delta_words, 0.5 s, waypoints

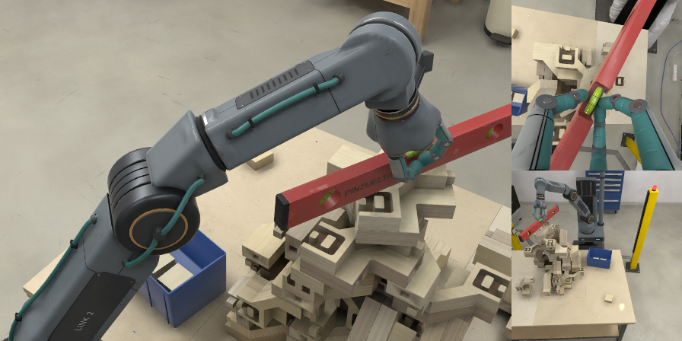R 222 647 717, 35 89 30, 53 8 -85, 14, tips 0 -23 146, 6 9 141, -6 9 141. Camera 1189, -1 68 73, 100 1 0

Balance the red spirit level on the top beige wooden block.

R right 2 down 30 near 1 tipaway 1 ccw 1 tipright 1 close 13t500499500i501500500m499500500
